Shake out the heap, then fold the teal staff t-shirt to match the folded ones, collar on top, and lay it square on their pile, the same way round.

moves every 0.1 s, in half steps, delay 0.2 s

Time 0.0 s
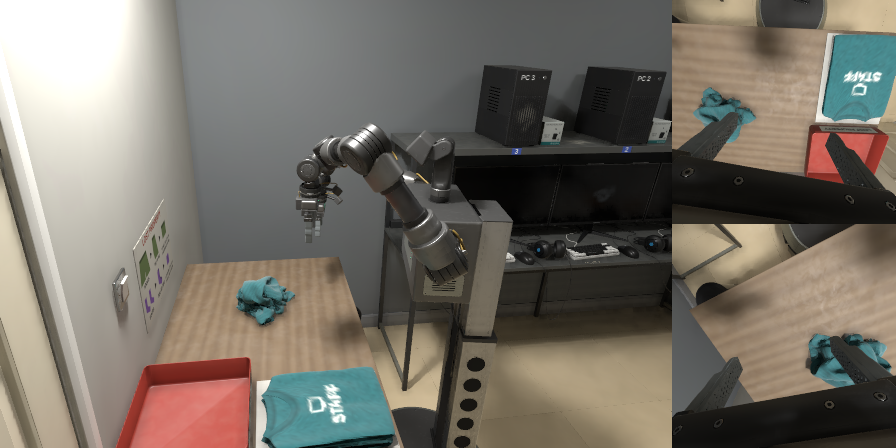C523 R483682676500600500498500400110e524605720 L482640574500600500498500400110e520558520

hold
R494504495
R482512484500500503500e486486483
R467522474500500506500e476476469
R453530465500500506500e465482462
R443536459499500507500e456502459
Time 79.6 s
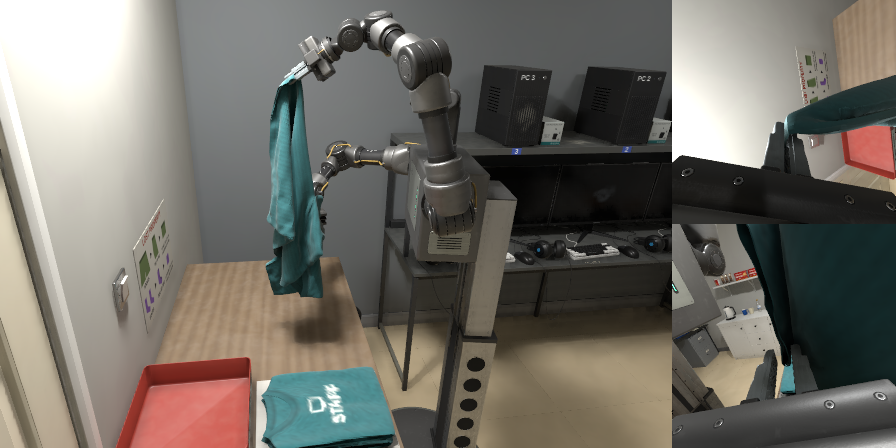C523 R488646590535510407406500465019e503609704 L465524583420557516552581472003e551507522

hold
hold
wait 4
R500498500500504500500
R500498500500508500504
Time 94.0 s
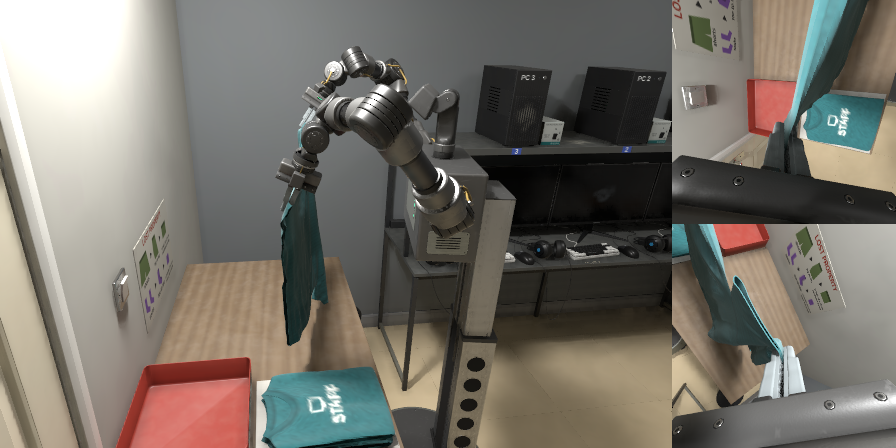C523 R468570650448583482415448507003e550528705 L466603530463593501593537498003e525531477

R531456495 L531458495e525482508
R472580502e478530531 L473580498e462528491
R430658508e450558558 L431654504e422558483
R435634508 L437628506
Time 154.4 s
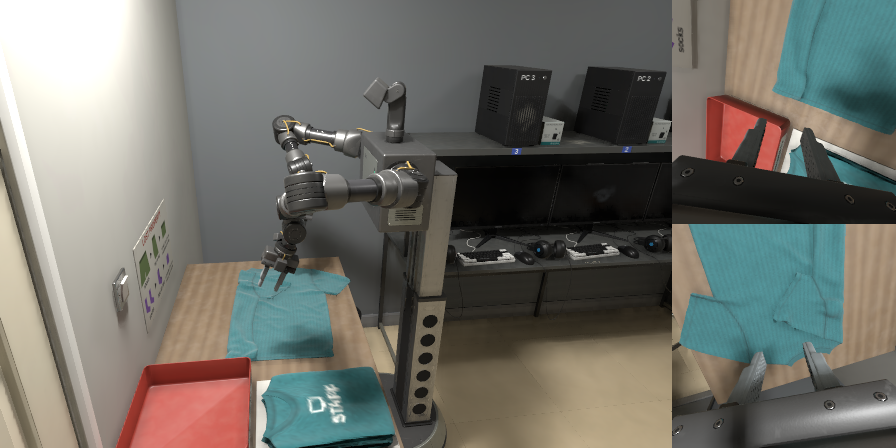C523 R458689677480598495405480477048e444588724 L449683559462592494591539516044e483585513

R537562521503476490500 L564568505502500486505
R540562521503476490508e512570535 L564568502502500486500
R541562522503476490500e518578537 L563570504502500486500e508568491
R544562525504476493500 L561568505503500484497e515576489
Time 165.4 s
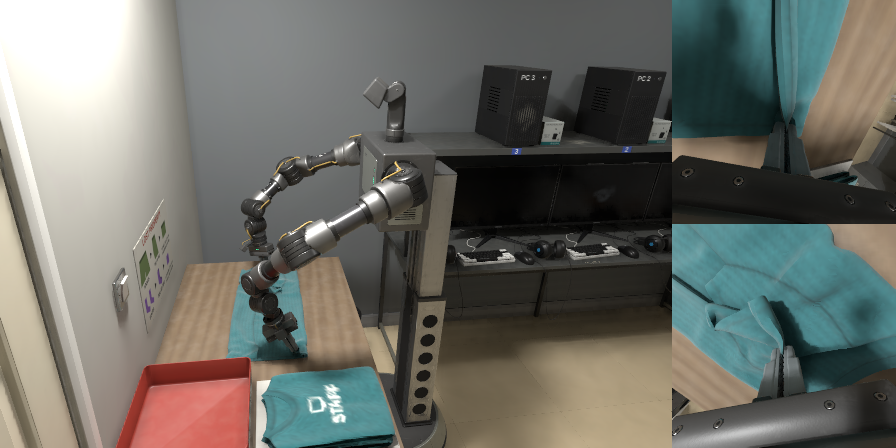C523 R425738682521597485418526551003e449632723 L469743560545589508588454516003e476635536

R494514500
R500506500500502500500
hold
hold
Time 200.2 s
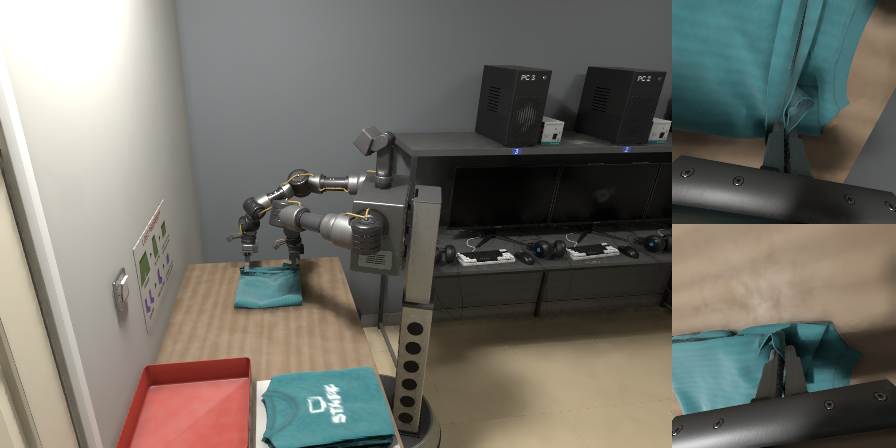C523 R401742691494596473482526595005e460648728 L454742700497599514483486598007e453648635

R502500501 L500502503
R501500508503502500500 L499502507504500501500
R498500514507502501500 L500502513507500501500
R495500524509500502500 L496502523514500502500
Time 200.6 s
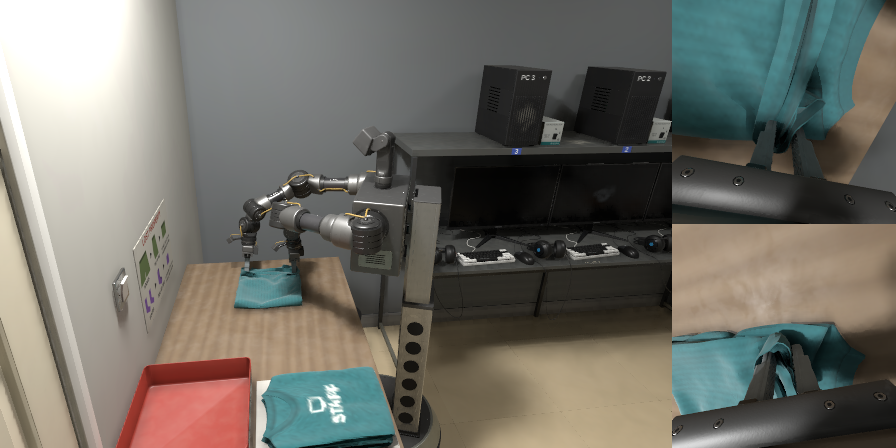C523 R401743691494596473482526595021e460648728 L454743699497599514483486598022e453650635

R494502534510500503500 L493500533519500503500
R493502542510500501500 L490500539521498503500
R493502544510500501500 L492498543523498504500
R492494540507500501500 L493492539523500504500
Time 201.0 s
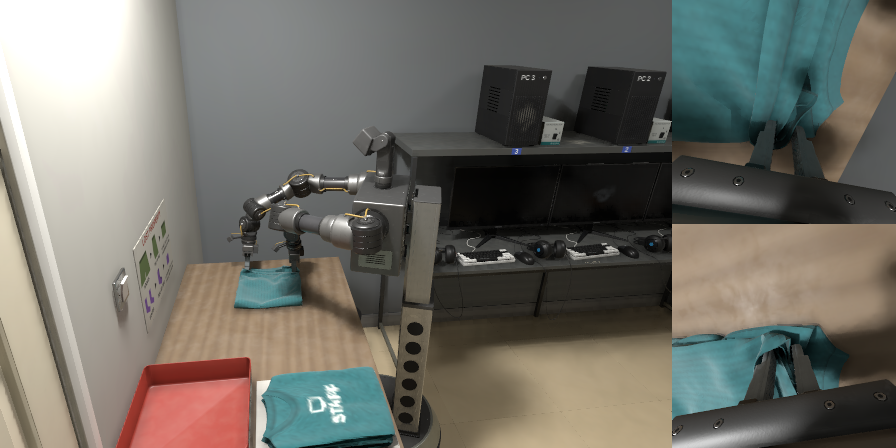C523 R400743696492597478482520596021e460647728 L453744704496597523484477596022e452651633

R493482533506502502506 L494480532520502504506
R497454516 L497456516511500502500
R501430496502500501517 L501432498504500501515
R506412471e503430503 L505414476493500499500
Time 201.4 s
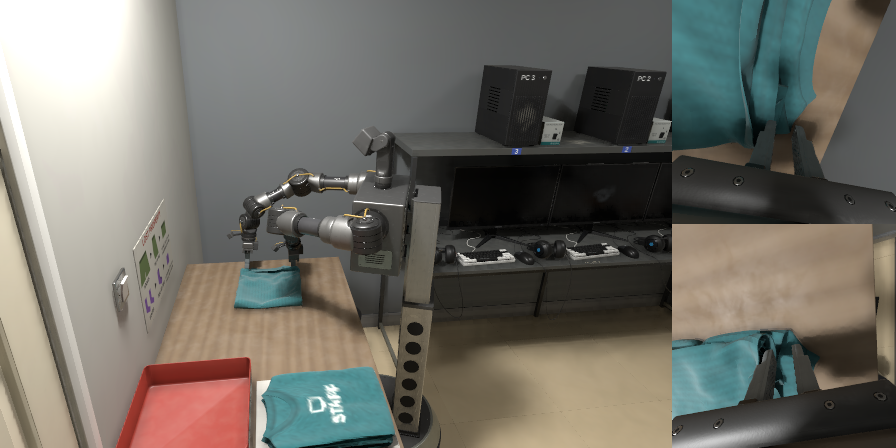C523 R398742704492598484483515597021e460646729 L451742712494593537484463591024e450653630

R511406451500500500511 L508406454484500497511
R511406438 L511406438480500496500e490414484
R511416438 L512418434477500496500e495420485
R507448458 L508450454484500497500e498450490
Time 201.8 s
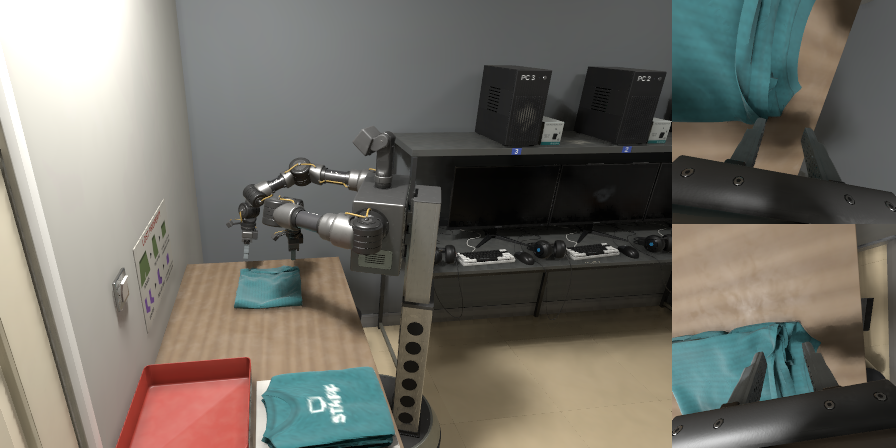C523 R399726700491598484483514597050e461633731 L452726708494594534484465592050e447642627

R503482484 L503484481
L500500497
hold
hold
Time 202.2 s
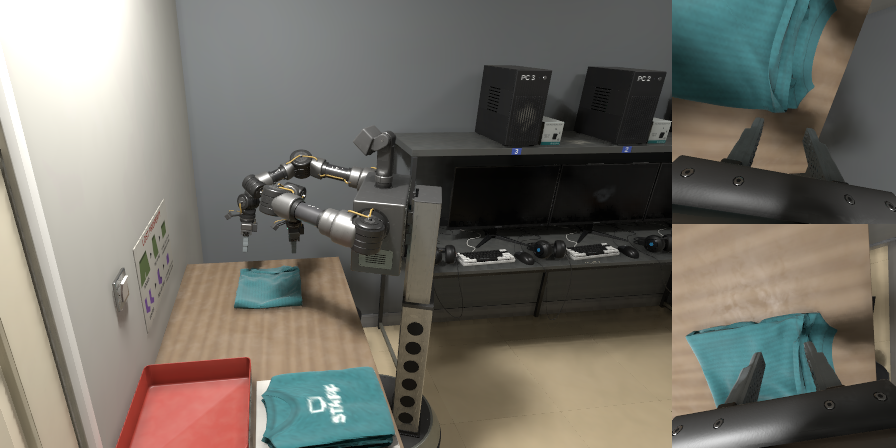C523 R401714691491598484483514598050e461625728 L454715699495597525483475595050e446631625

hold
hold
R500498497 L503498500
hold
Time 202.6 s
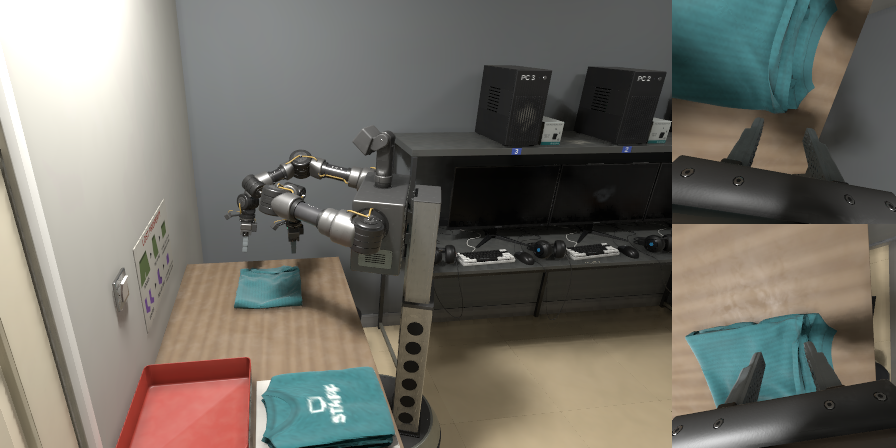C523 R401714691491598484483514597050e461625728 L453715699496597524483475595050e446631625

hold
hold
B500500501
B500500510
B500500528
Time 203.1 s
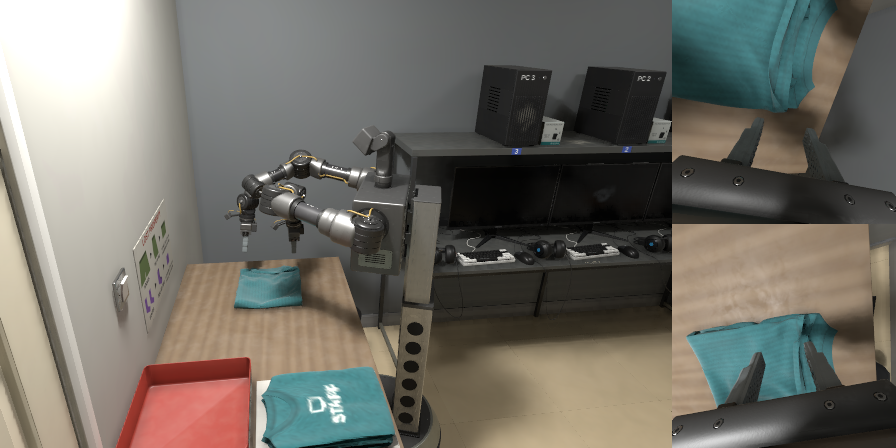C523 R401714691491598484483514597050e461625727 L454715699496597524483475595050e446631625

L498500496 B500500545
R498500493501498498500 L497500492 B500500556
R499500492 B500500558
B500500552
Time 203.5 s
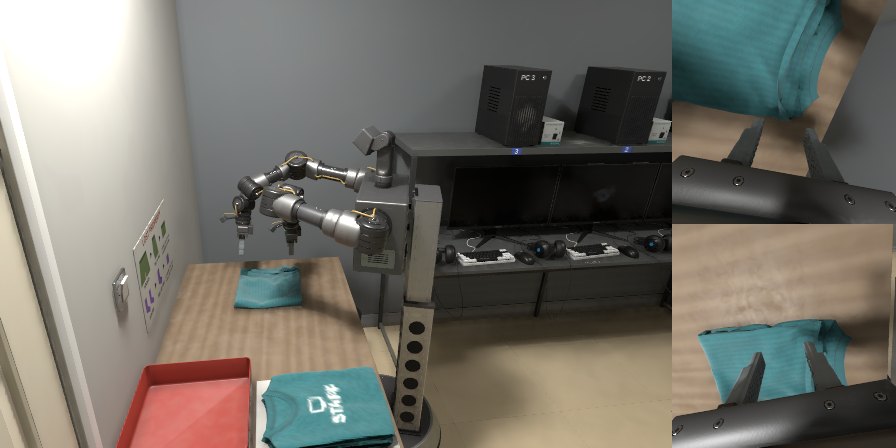C523 R397714680492598483476515596050e454625720 L450715692494597524476476594050e447631617

B500500538
B500500520
R500500506
R499500507 L500500506
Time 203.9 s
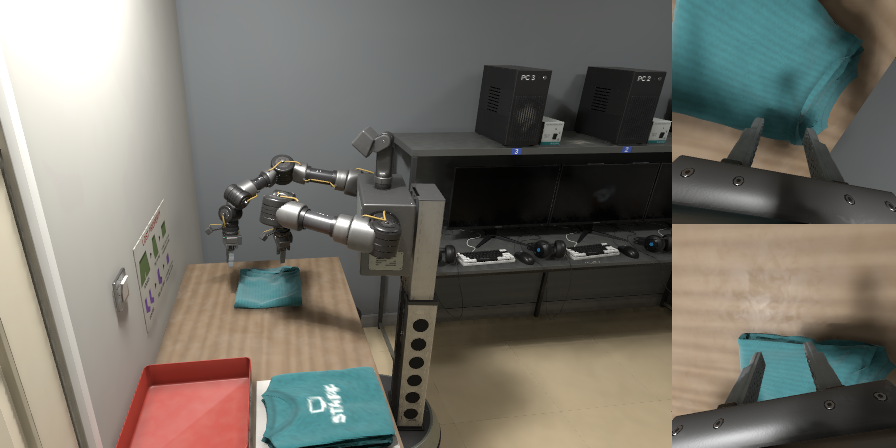C523 R392714654496598483461514591050e442625703 L442715673490597523462475589050e451631600

hold
hold
hold
R505506491503502500504 L506504487500502500500
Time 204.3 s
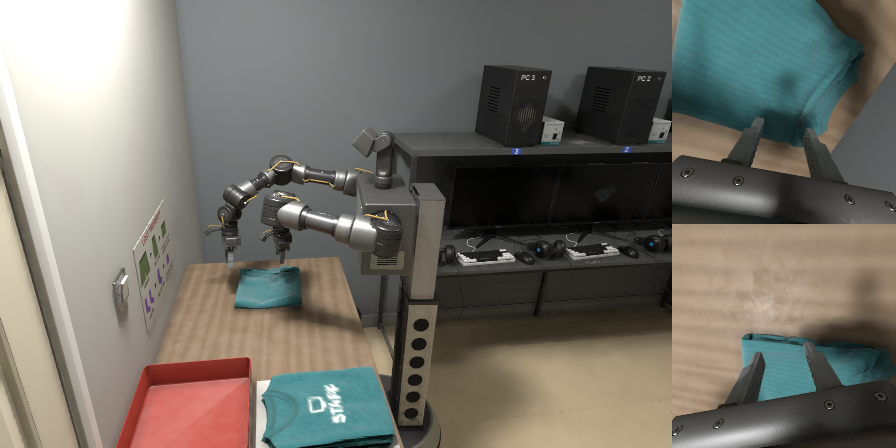C523 R392714654496598483460514591050e442625702 L442715673490597523462475589050e451631599

R512512484506504500503 L514510475498504499503
R519520472508508499500 L520520459496508499500
R526524464511510499500 L524524447496510499505
R532530459514510499503 L531526440496510499500
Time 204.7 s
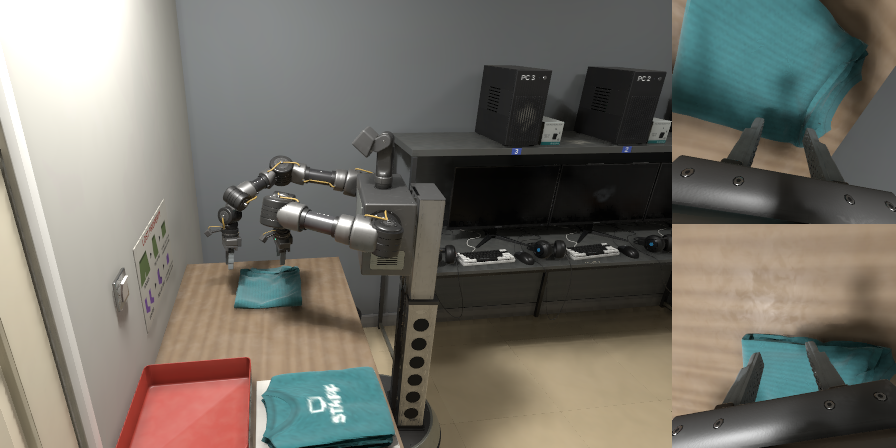C523 R393715652496599485461513591054e442626700 L443716671491597522463476590051e451631597

R534532455516510500505 L534528437496510499500
R534532455516512500500 L535530435494512498500
R532530454514512499503 L532530435494512498505
R532532454514512499500 L532530435494512498500
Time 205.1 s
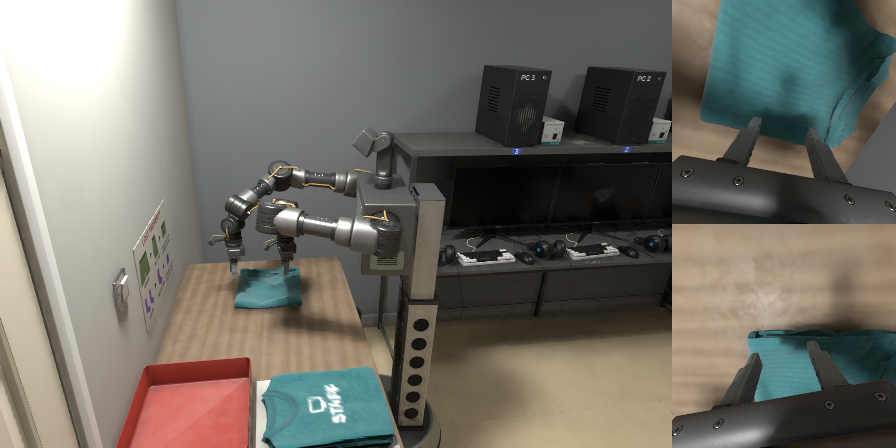C523 R399721644495600494468504595058e442629690 L449721659493598520469479593056e448634589

R532532454515512497500 L532530435494512498500
R532532456514510499500 L531528437494510498500e496510459
R531526461513510500503 L528526443496510499503e497506466
R526520470511508499500 L522520456496508499500e498510472
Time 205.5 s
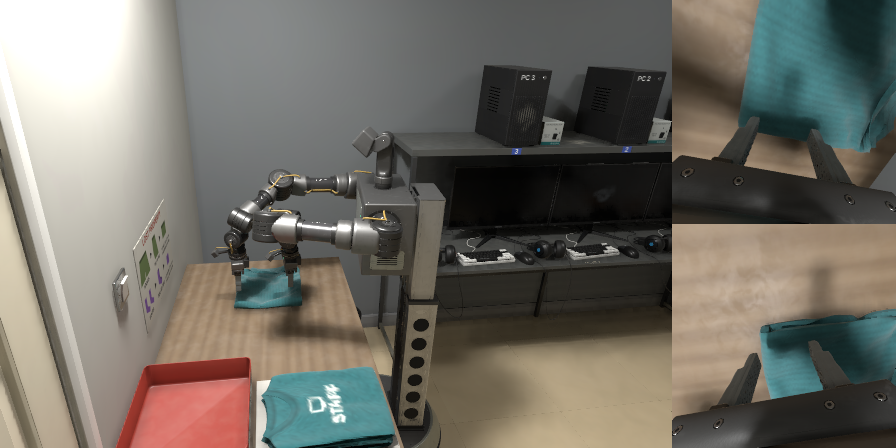C523 R406728635496600505477494597061e444634675 L456727646496599517477483596061e447638579

R517514477508506499500 L516514472497506500500e499506483
R510510488 L512510484498504499500e499506489
hold
hold
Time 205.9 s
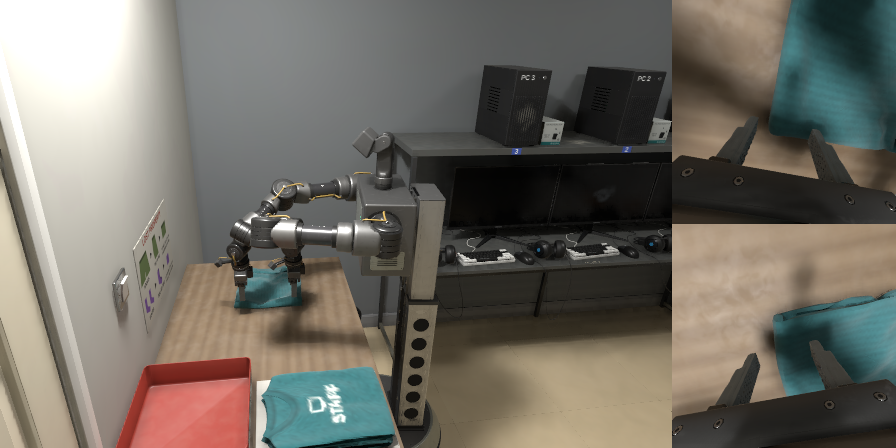C523 R411733628497599513482487598064e449639662 L460732636497599514483485597064e446639573

hold
hold
hold
hold
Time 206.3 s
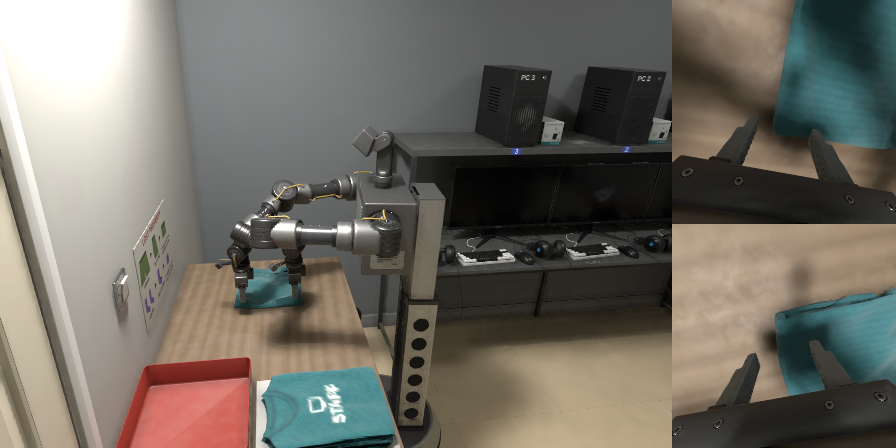C523 R411733628497599514483486598064e449640661 L461732636498599514483486598064e446640573

L499500502
hold
hold
hold
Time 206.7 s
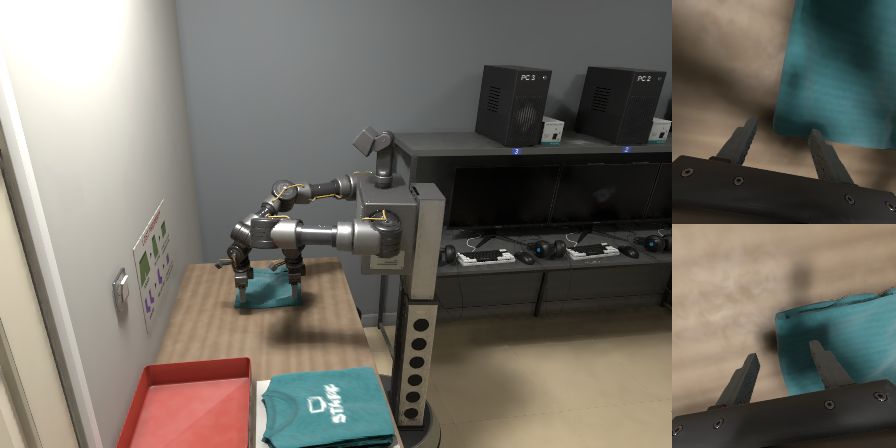C523 R411733627497599513483486597064e449639661 L461732636498599514483486598064e446640573

R500508500 L500508500
R500518500 L500520500
R501530498 L499530502
R501536498 L499536502
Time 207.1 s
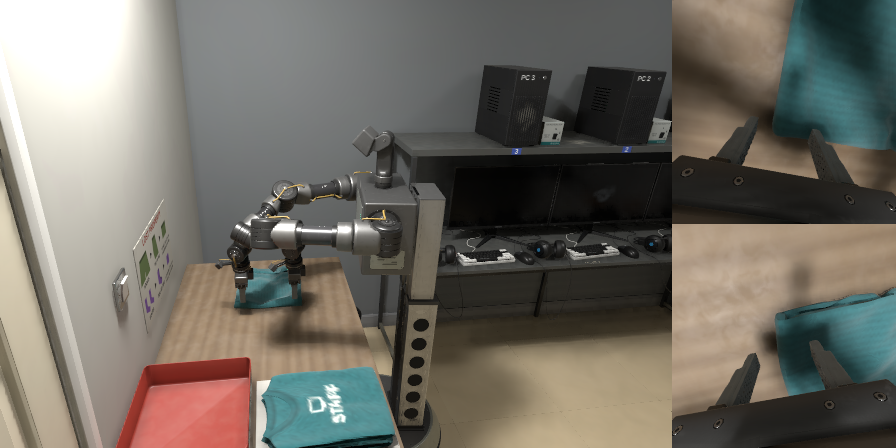C523 R411734628497599514483486598064e449640661 L461733636498599514483486598064e446640573

R501540498 L502540501
R500538500 L500540503499500502500
R500532500 L502534501
R500524503 L500524500
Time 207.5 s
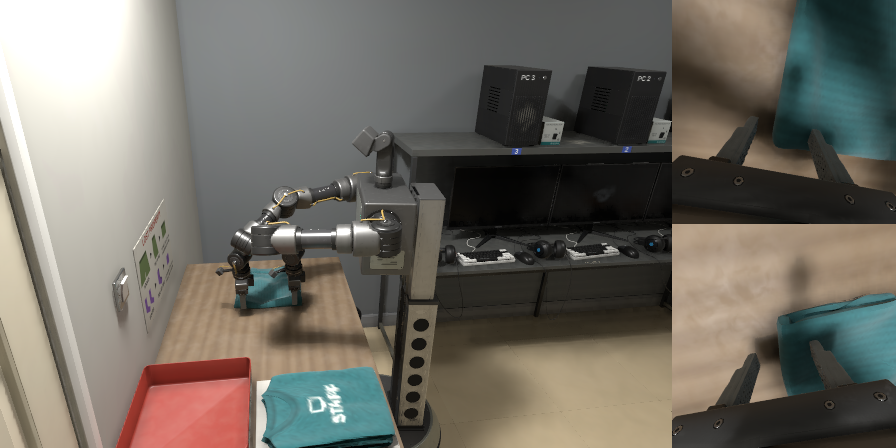C523 R411741627498599514482486597064e450645660 L461741636498599514483486598064e447646574

L501514498
R500504500
hold
hold
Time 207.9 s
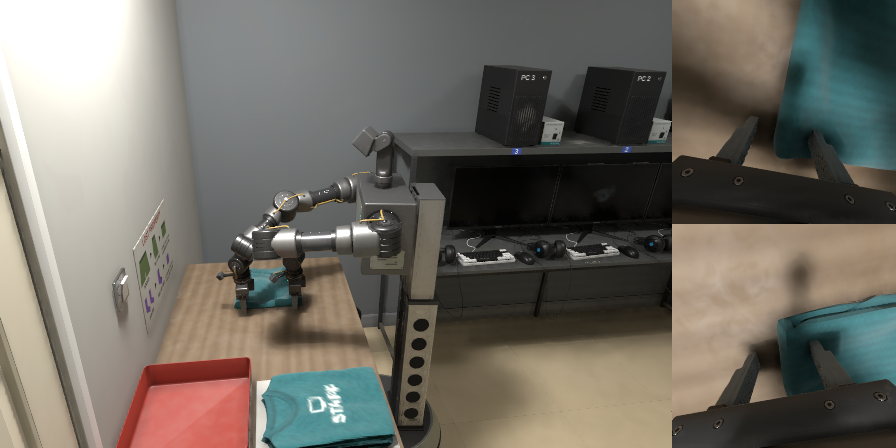C523 R411746628497599514483486597064e451649659 L461746636497599514484486598064e447650574

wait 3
R499500502
hold
R500502500500502500500
hold
R500500500
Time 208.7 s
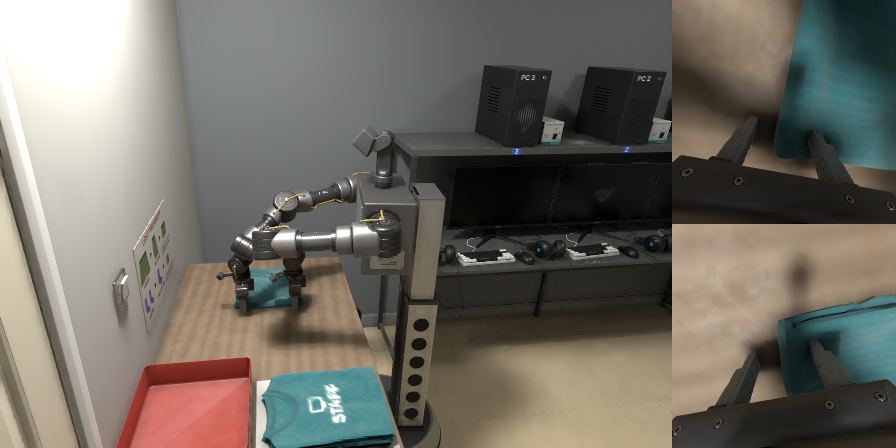C523 R411746628497599514483486597064e451650658 L461745636497599514483486598064e447650574

hold
L500502500
R502504501
R502506501 L500504500
R500506500 L500506503
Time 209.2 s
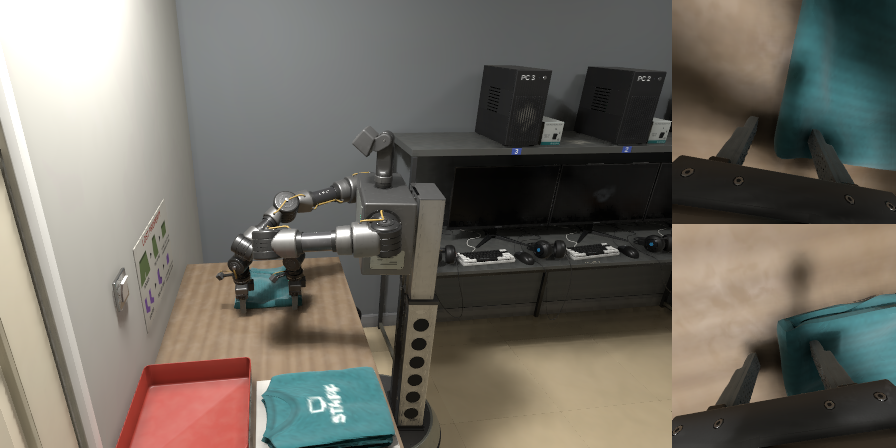C523 R411746628497599514483486598064e451650658 L461746636497599514483486598064e447651574

R500506500 L500506503
R500506500 L500504500
R499506502 L500504500
R499504502 L500506500
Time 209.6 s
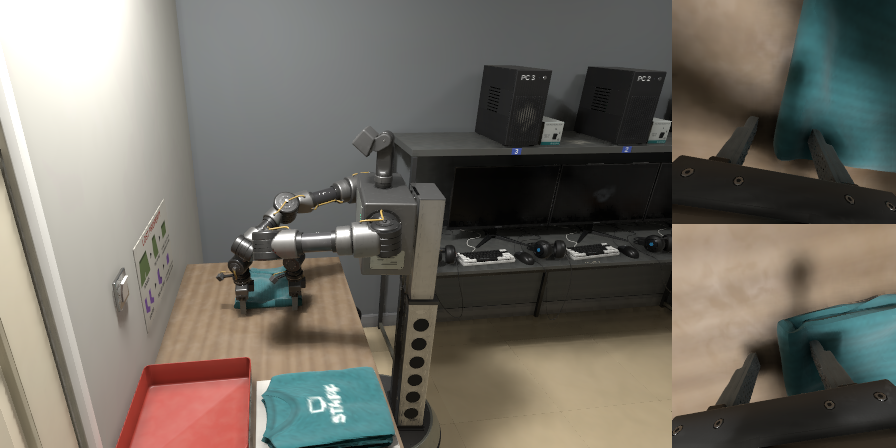C523 R411747628497599514483486598064e451651658 L461747636497599514483486598064e447651575

R500506500 L500506500
R500506500 L500504500
R500506500 L499504502
R499504502 L499506502
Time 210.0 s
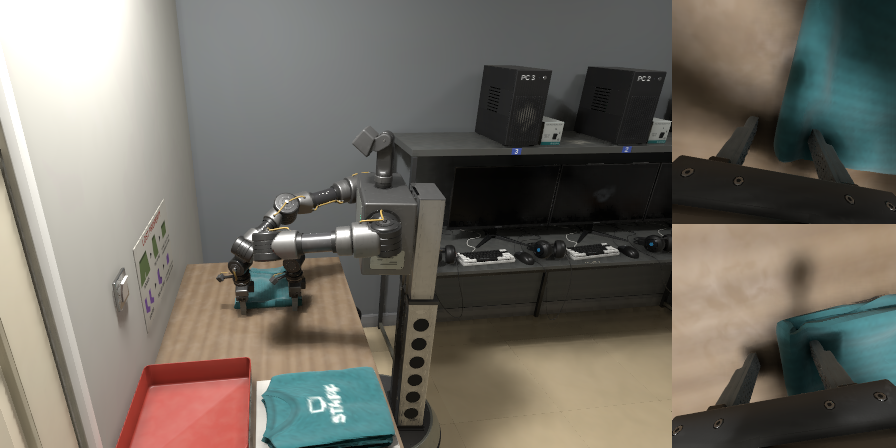C523 R411748628497599514483486598064e451652658 L461748636497599514483486598064e447652575

R499506502 L500506503
hold
L500506500
hold
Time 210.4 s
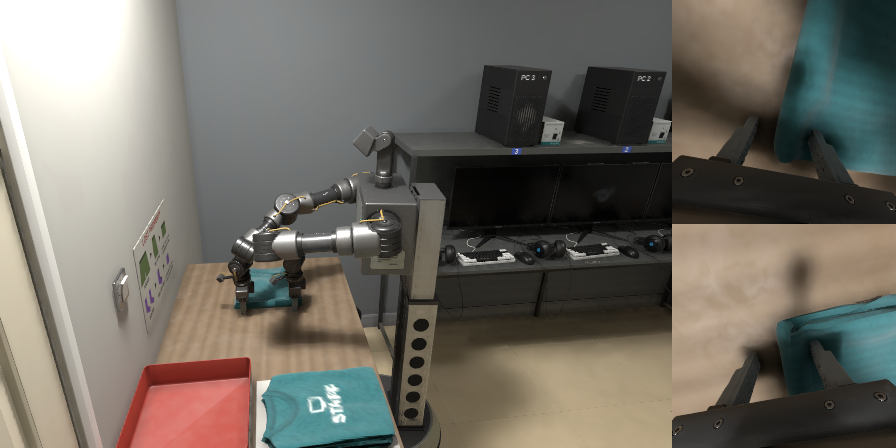C523 R411748628497599513483486598063e452652658 L461748636497599513483486598064e447653575

R499506504500500500492 L500504503501498498492
R499506507 L499504507
R498506511502500501484 L499506510500500500485
R498506514 L497504510
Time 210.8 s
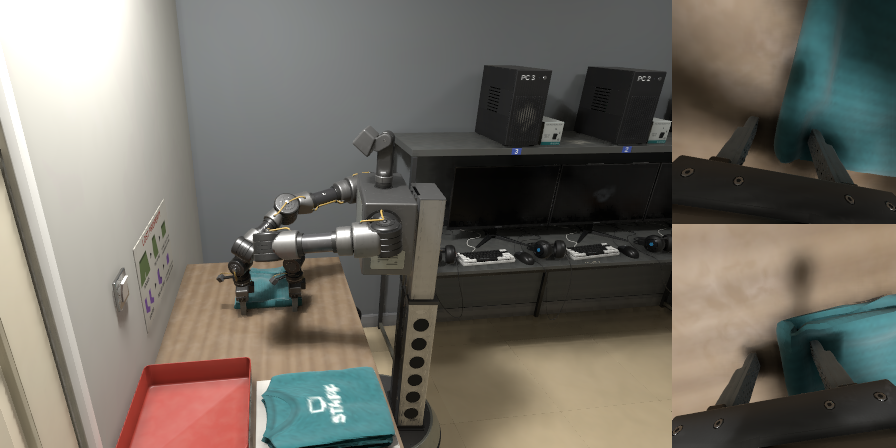C523 R411748628497599513483487598064e451652658 L461748637497599514483486598056e447653575

R499504510500500500492 L498504509500500500491
R498504511 L498504511
R498506509500500497492 L499504507500500500490
R498506509 L498506509500500500490
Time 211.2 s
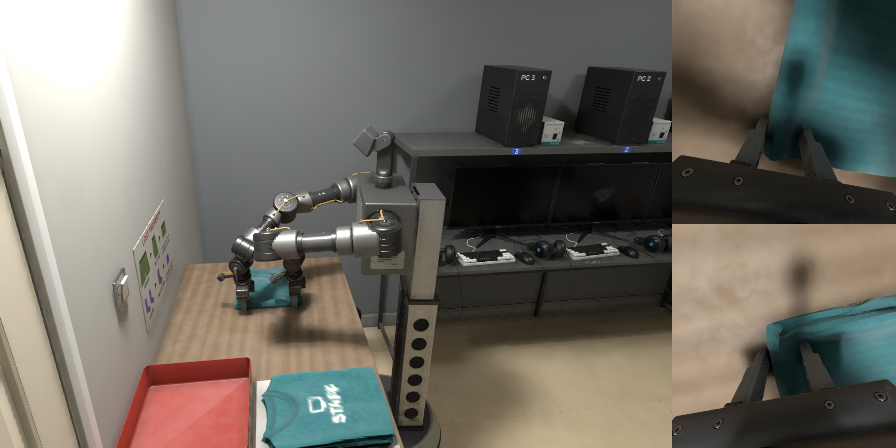C523 R411748630497599513483486598040e450651660 L460748639497599514483486598040e447653577

R499506507500498500490 L499506507498500499490
R498506511 L498506509
R498508509498500499490 L498508506498500499490
R497506510498500499490 L499506507
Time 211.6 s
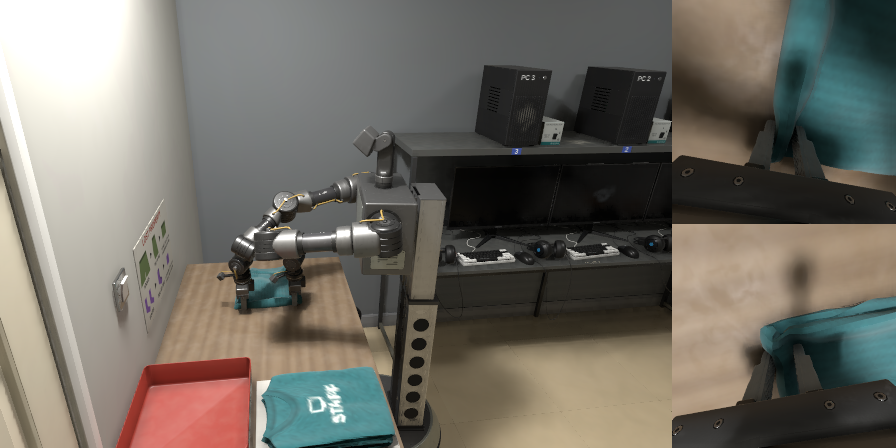C523 R410748632497599514483486597024e450651661 L460748641497599514483485597022e448653578

R498508509498500499492 L499506507498500499492
R499508510 L498506509
R498508511500500500495 L498506511498500499494
R498506514500500500495 L498506511498500499494
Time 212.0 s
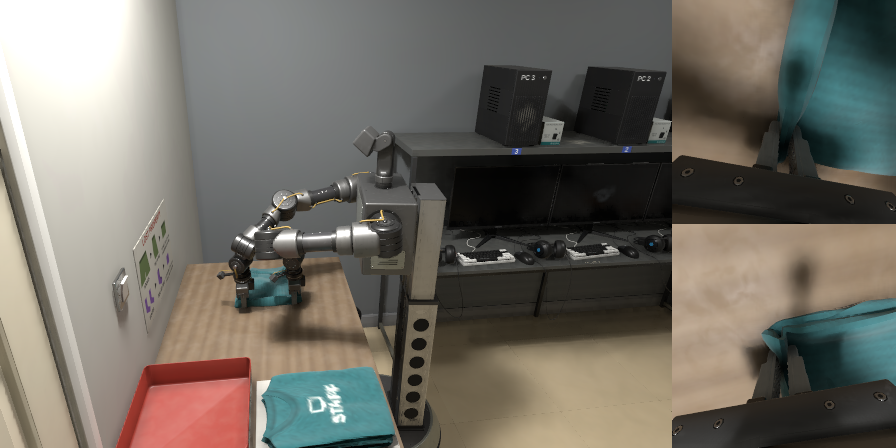C523 R410748633497599513483486598010e449650664 L460748642497599514483485597013e448653579

R498506511 L498506509500500500494
L499504504
hold
hold
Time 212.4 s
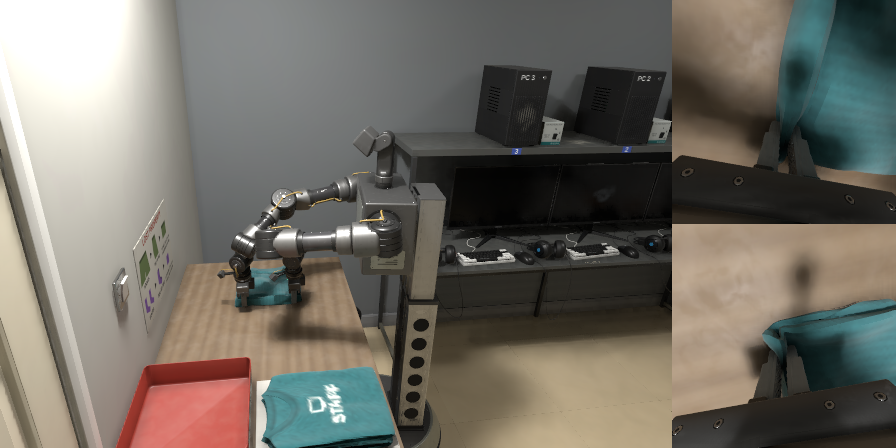C523 R410748635497599513483486598008e448650666 L460748644497599514483486598012e448653581

R499506504
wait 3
R499492504 L497494503498500499500
R500478506498500499500 L497480503
R500460506497500497500 L499460504496500499500
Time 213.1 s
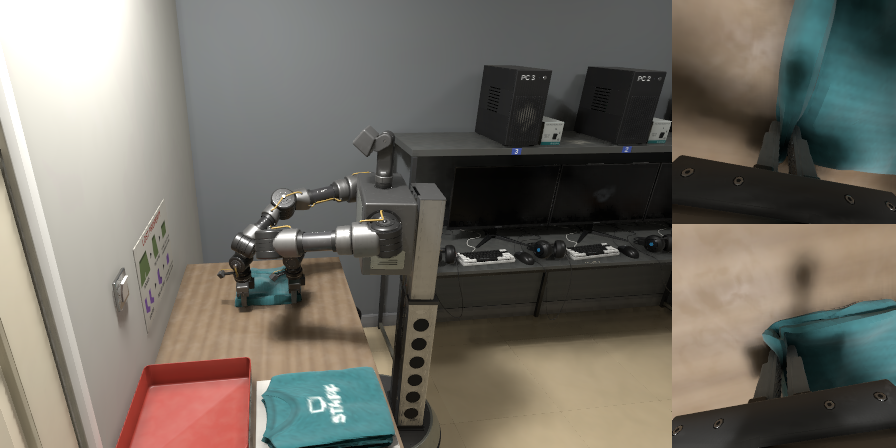C523 R410748635497599513483486598008e448650666 L460748644497599514483486597011e448653581

R499446504 L502446504
R499434502497500497500 L503436503496500499500
R498430499 L503430500
R498430499497500500500 L503428500496500499500
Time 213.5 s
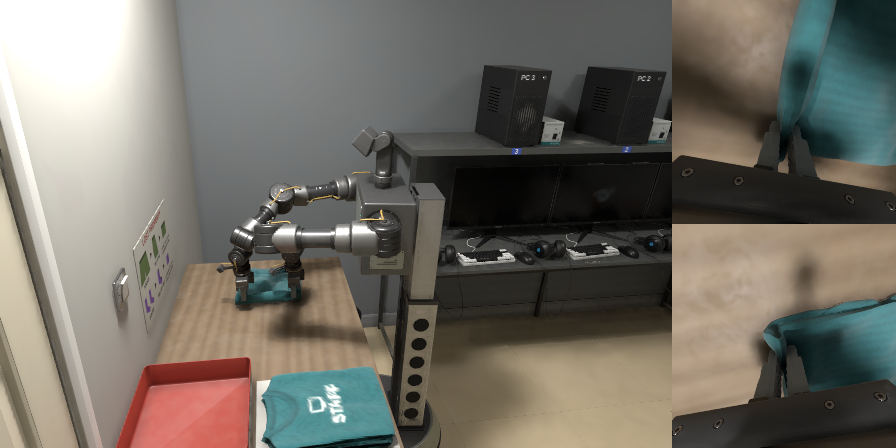C523 R410741636498599512483488598008e446644670 L459741644498599512483488598011e447648582

R500432500497502500500 L503430500
R501430498496502499500 L503430503496500499500e505430507
R503428500 L500430500496500499500e509418508
R503430500497500497500 L501430498e512422505
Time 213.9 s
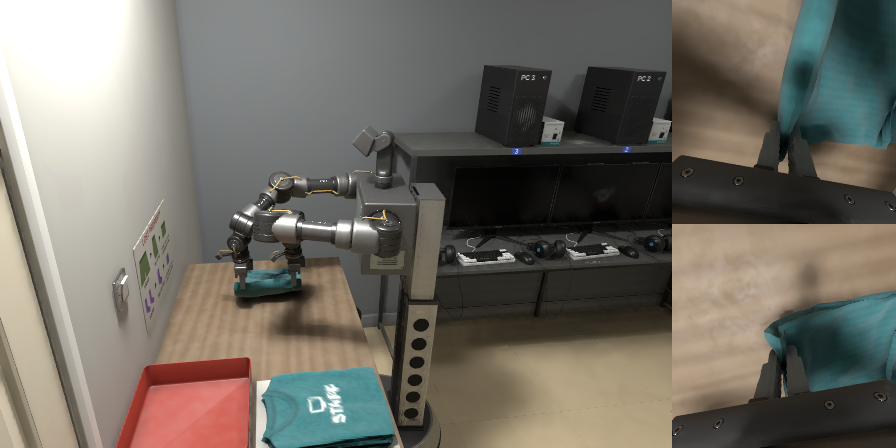C523 R409727636498599510483490598008e445633674 L460726644498599510483490598011e447637583

R501428498496500499500e508436509 L500426497496500499500e511430499
R500430500e511436509 L498428496496500499500e513440498
R500428500497500500500 L497428495496500499500e518430497
R498428499496500499500 L498430496496500499500e524422500
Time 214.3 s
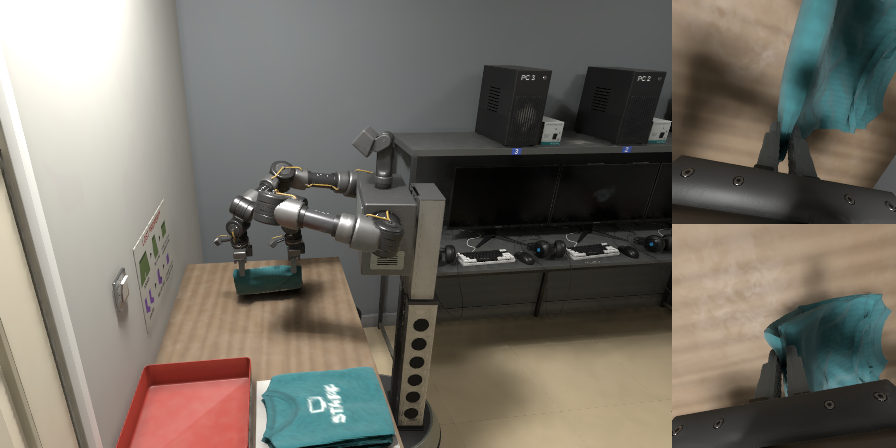C523 R410712635499600507483493598008e445623677 L460711644498600507483492598011e449621584

R498428499494500498500e516444506 L498430496496500499500e526428501
R498428499494500498500e519444503 L500430497494502498500
R497430497496502499500 L498428496494502498500
R496430499494504500500 L498428493493504499500
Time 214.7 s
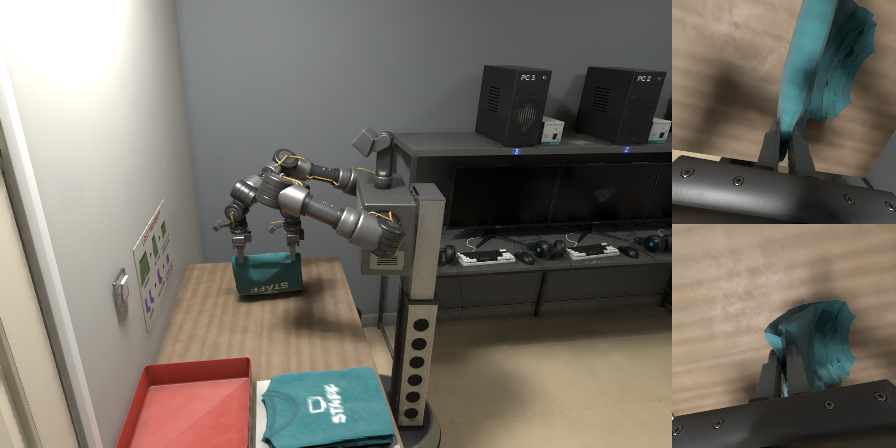C523 R409697635499600504483496598008e448611678 L459697643499600505483495598011e454606583

R496428502493506499500e518454510 L498430490493506499500e534436500
R495428506491510498500e519450511 L498430487493510499500e541426501
R496430507491512498500 L497430485491512498500e543432500
R495434509490516499500 L497434479490516499500
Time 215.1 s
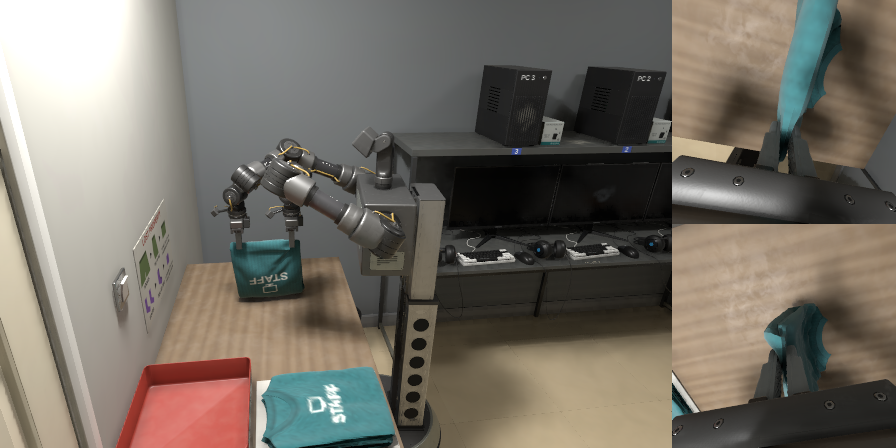C523 R409682635500600500485500599008e452601680 L459682642500600500485500599011e459595583

R492438509489520501500 L496438478487518500500e546444508
R490448512487522500500 L490446475487520500500e552440513
R491456516487522500500e507478538 L490456475487524500500e546448514
R491464519487524500500e506478542 L488464474487526500500
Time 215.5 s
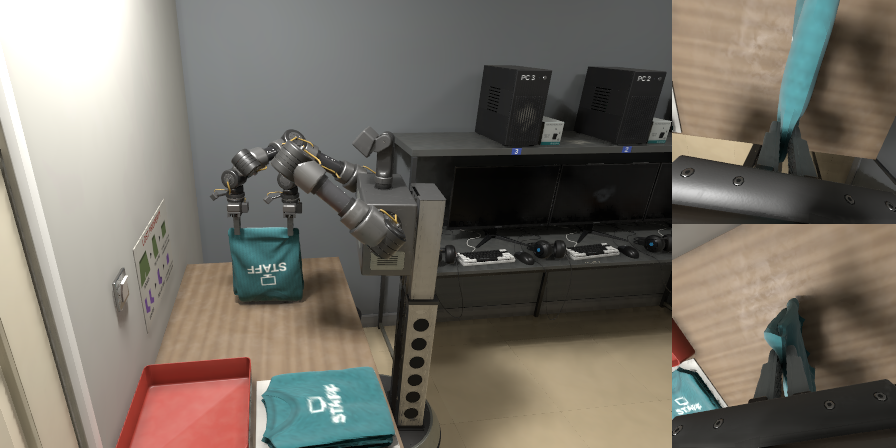C523 R407669637500600493497507600008e455594684 L458668638500600493496507600011e468582583

R493468518489526501500 L487468473487524502500
R493474515487524502500 L487474473487524502500
R493476515487524502500 L487478473487524502500
R494478516487524502500 L484478476487524502500
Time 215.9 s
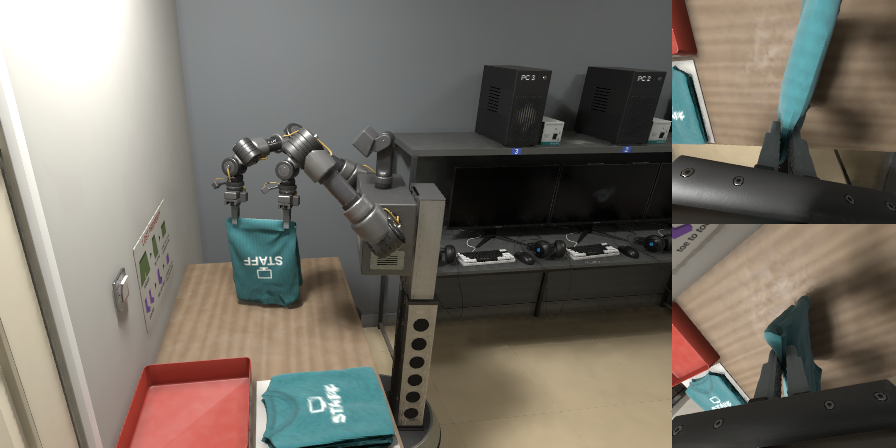C523 R406660640498599485513515598008e456590692 L455660632498599485513515598011e476573585

R496480517489526504500 L484478478489524504500
R497482516489524504500 L486480477488524505500
R498482514489524504500 L484482476488524505500
R498484514488524505500 L481484476488524505500
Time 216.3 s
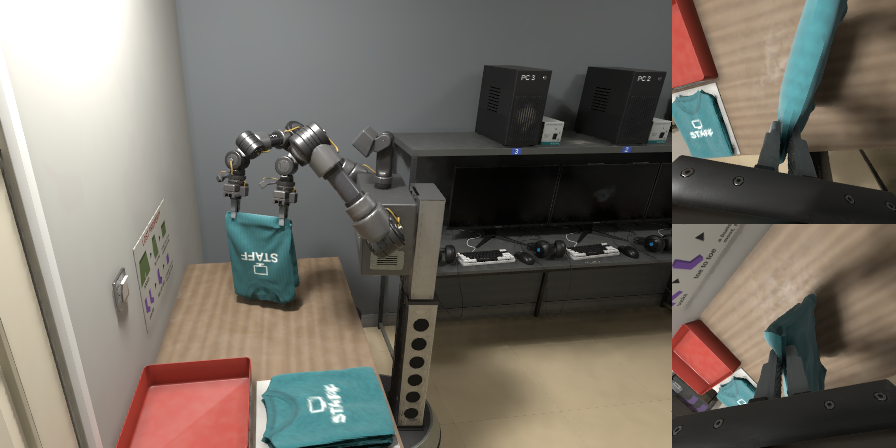C523 R404656644493597477530524592008e456589703 L452656627493597477529524593011e481569587

R498484514488524505500 L480486477488524505500
R498484514486524507500 L480486477486524507500
R500484513488524508500 L479486479488524508500
R501486511488524508500 L477488478488524508500
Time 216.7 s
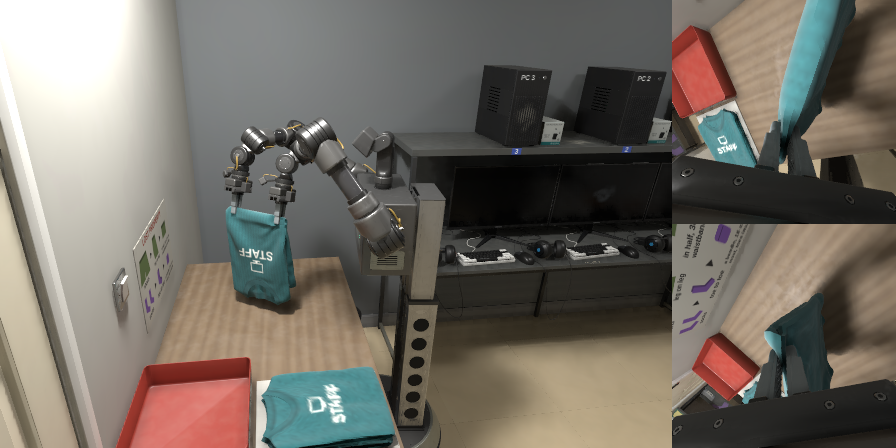C523 R404653647485595471544533584008e456590713 L448652622485595471544533584010e486566589

R502488510489524506500 L476488476488524508500
R502490510489524506500 L476488476489522509500
R502490510489524509500 L476488479489522509500
R499490510489522509500 L473490482489524509500
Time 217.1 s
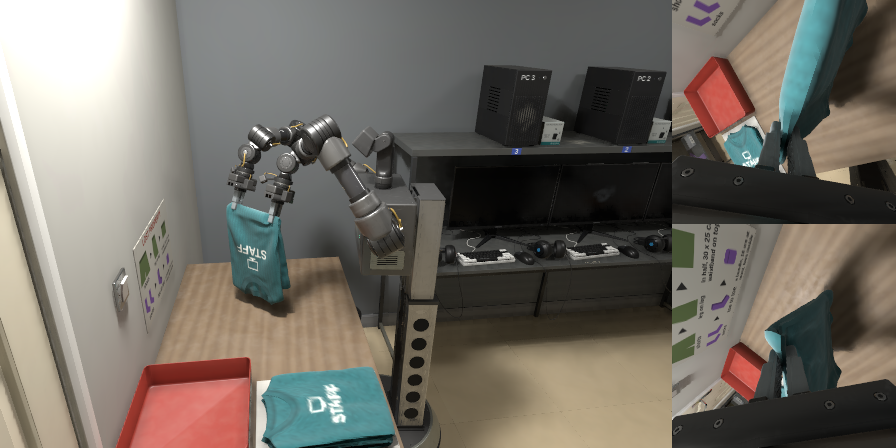C523 R404650649475591466555542572008e457592723 L443650618474591466555542572010e489564590

R499490510491522511500 L473490482491524511500
R501492508491524511500e510496522 L472492484491522511500
R502492507491524511500 L470492482491522511500
R502494507491524511500 L469492484492524512500
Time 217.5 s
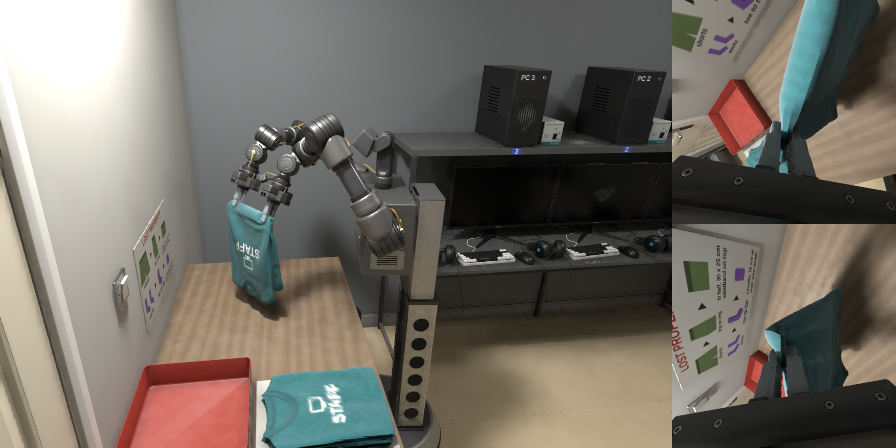C523 R404648651463586465563551559008e459593729 L438648614463586465563551559010e491562588

R501494508492524512500 L469492484492524512500
R501496508492524512500 L468494485492524512500
R501494508492522512500 L466496487494522513500
R500496506494522513500 L464496487494522513500
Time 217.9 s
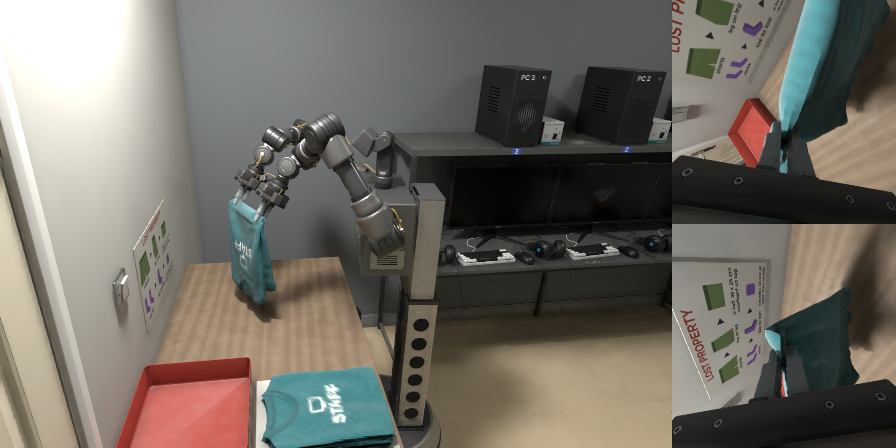C523 R404647653451581467568559544008e460592732 L431646611451581468567559544009e492561586

R499496504494524513500 L464498487494522513500
R499496502494524513500 L461498487493524515500
R497496503495524515500 L461498487495524515500
R497496503495522515500e509472471 L461496487495524515500
